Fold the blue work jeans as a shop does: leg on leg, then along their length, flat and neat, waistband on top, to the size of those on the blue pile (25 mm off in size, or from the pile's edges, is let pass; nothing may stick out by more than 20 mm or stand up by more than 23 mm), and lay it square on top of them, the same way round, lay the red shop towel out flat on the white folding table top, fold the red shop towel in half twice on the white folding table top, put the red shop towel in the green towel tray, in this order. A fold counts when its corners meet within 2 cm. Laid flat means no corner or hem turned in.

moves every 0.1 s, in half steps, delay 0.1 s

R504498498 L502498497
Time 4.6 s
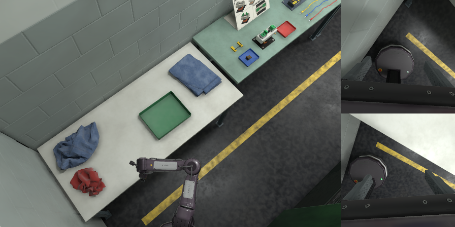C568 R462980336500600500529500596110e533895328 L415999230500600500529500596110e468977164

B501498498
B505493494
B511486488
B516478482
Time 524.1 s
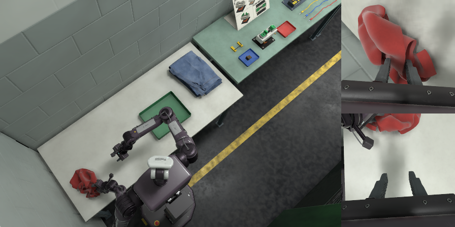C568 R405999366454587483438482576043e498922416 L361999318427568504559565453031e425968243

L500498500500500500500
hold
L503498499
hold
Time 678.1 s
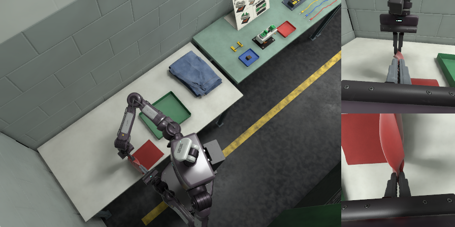C568 R426999373500600500430499429004e448911438 L451994350430517569571506570003e549983244

R523504520 L526508522492502509500
R519506518 L523510520492502509500
R520508516 L524512521490502510500
R522512517 L526512522490502510500
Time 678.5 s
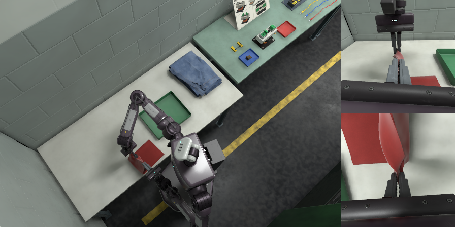C568 R431999378500600500430499429004e453914443 L456996356430517569571517568003e552985247

R524516518499500502500 L527516521489502509500
R524518518 L526520518489504509500
R522522515498500503500 L526522518492504509500
R522526515497502505500 L524524518492502509500
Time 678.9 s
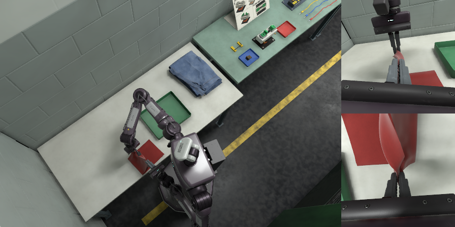C568 R436999382498600498430498428004e458917448 L462999361430517570571527564003e554986250

R523526516495502504500 L520526516490502510500
R522524517496500502500 L523526516490502510500
R520524516498500503500 L523526513490502510500
R517524514498500503500 L520524513490502510500
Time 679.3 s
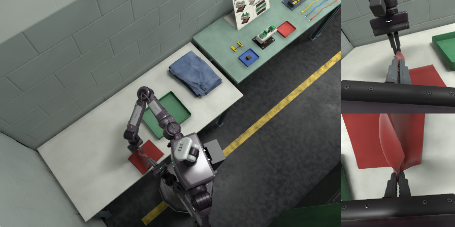C568 R440999385496600496430494429004e463919452 L465999364430517569570536562003e555987252

R519524515498500503500 L519526515492502509500
R519524515497500505500 L520528516492502509500
R519526515497500505500 L520526516490502510500
R517524514 L519524518492504509500
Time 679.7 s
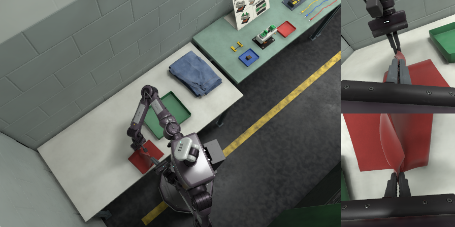C568 R443999389494600493430491429004e469922456 L469999367430517569568545558003e556988255

R512514508499502502500 L514514512494502505500
hold
hold
L502500497
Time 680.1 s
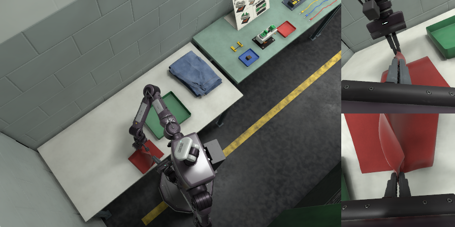C568 R445999391493599493430490429004e472923457 L471999370430517569567550555003e556989257

hold
hold
L503498499
R504500498
hold
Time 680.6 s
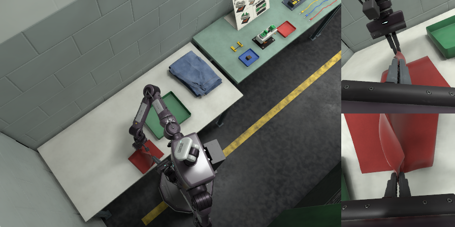C568 R445999390493599493430490429004e472923457 L471999370430517569567549555003e556989256

hold
hold
hold
R508510503499500502500 L511510505495502504500
R513524509496500502500 L518522512492502509500
